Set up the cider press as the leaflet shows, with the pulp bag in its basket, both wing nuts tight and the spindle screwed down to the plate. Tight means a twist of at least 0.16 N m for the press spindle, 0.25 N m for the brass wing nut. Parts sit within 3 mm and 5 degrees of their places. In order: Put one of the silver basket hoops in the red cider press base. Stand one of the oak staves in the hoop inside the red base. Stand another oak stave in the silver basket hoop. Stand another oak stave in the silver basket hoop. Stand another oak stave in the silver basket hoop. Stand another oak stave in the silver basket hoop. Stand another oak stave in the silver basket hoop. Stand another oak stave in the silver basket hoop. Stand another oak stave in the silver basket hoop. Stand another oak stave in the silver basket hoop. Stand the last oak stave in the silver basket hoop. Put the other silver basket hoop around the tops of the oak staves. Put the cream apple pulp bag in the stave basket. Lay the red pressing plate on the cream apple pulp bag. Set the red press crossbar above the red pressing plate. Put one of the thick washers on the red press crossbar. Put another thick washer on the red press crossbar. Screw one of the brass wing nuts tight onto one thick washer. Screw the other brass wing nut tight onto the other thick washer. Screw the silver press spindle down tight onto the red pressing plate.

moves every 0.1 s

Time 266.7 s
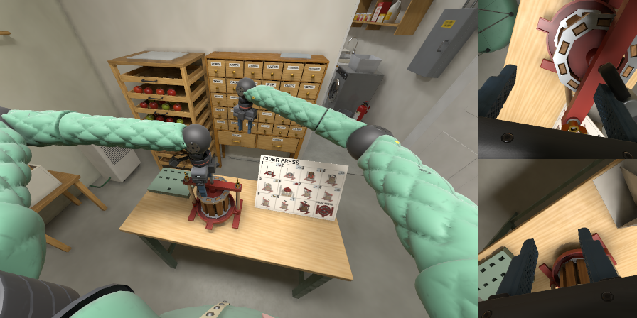C543 R508618428500600500585500447045e602576343 L467625344500600500501500600084e343556332

L488499521500482500500
L500499527500483500500
L516499528500483501500
L528500523500483501500e528500529
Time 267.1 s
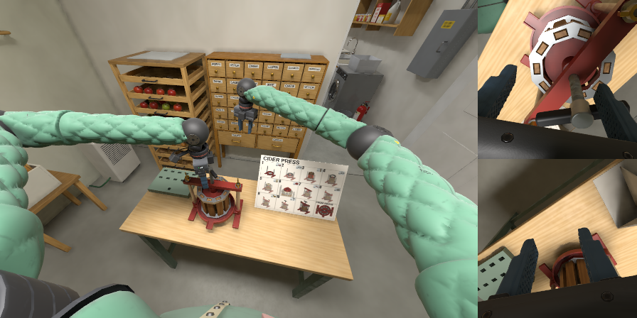C543 R509618429500600500585500447045e603576344 L467626355500600500475501597084e345556332

L536499514501483500500e533500531
L537499503501483500500e532502529
L532498490501483500500e528503524
L524498479500484500500
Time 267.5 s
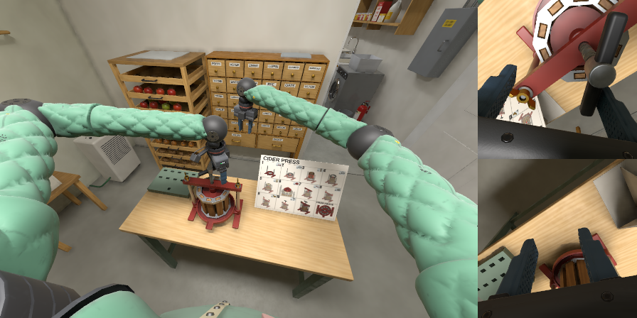C543 R508618428500600500585500447045e602576343 L481626357500600500451500587085e357555343

L510498474500484499500
L497499474501483499500
L485500480500483500500
L478500491500483500500
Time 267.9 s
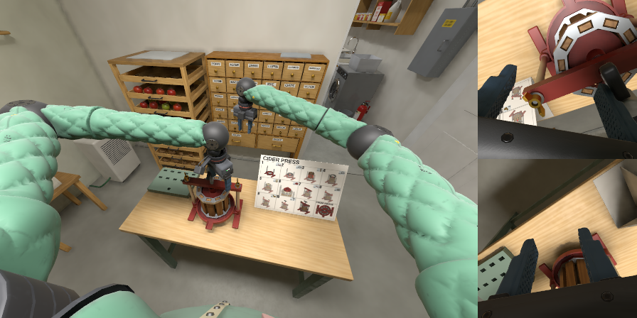C543 R508618428500600500585500447045e602576343 L480626347500600500430500572084e356557343

L478500506500483500500
L481500518500483500500
L491500529500484500500e496499496
L503499534500484500500
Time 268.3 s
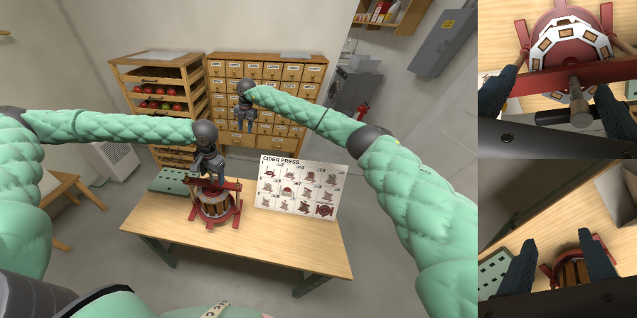C543 R508618428500600500585500447045e602576344 L473627355501600500415500552084e350557337

L516499533500483501500
L520499527500484501500
L499499509501490500500
L473498490
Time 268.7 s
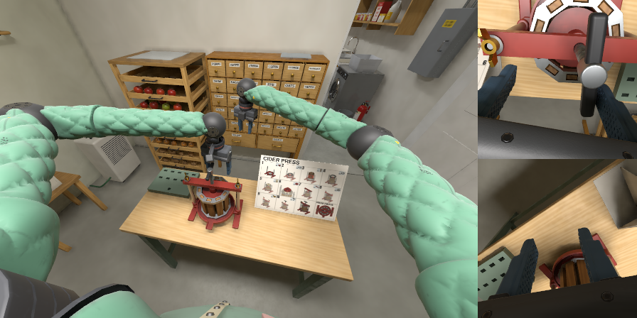C543 R508618428500600500585500447045e602576343 L478627365500600499406500534084e354558341

L472497486
hold
hold
hold
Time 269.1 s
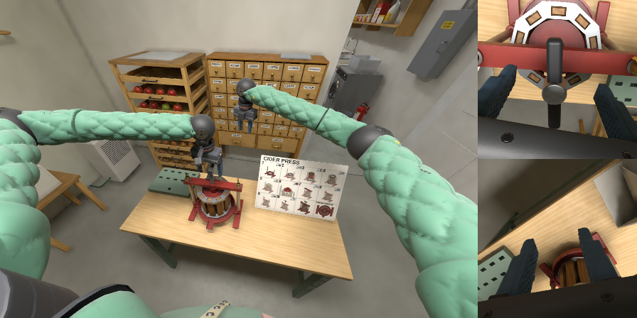C543 R508618428500600500585500447045e603576344 L470627363501600501405500533084e348558336

hold
hold
L499498497500500500460
L499498497500500500460
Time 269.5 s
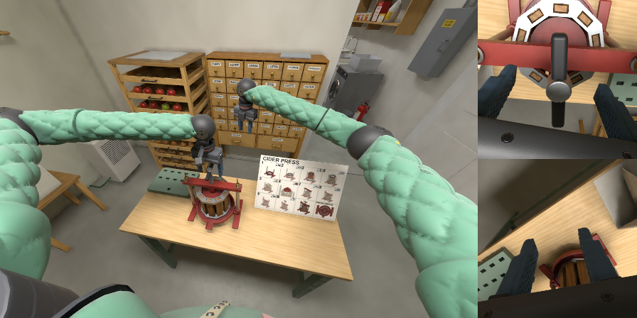C543 R508618428500600500585500447045e602576343 L470627362500600500406500533084e347558335

L500498498500500500460
L502499498500500500460
L502499499500500500460
L502499499500500500460
